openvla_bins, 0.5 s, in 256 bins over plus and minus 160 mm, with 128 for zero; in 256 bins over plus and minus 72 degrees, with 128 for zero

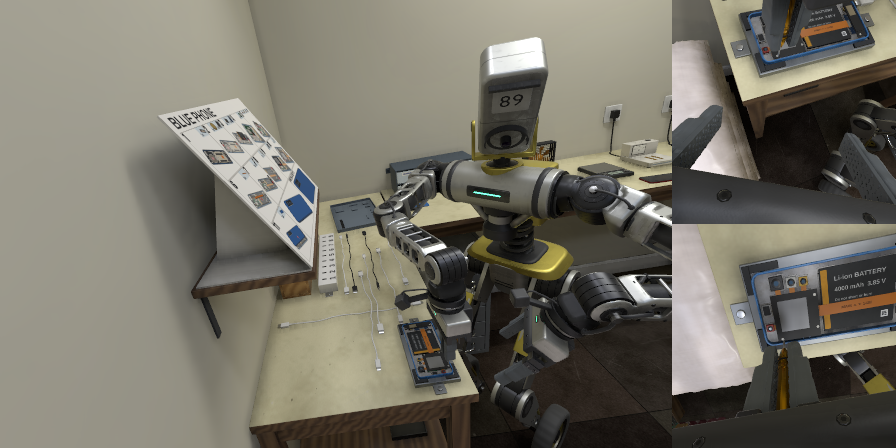R 234 264 677, 16 90 40, -8 -39 92, 9. L 332 254 637, -40 67 62, 47 -44 77, 110. Base. Camera 612, -17 -90 -41

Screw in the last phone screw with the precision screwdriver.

128 129 127 144 219 168 0 128 128 128 128 128 128 255 128 128 128
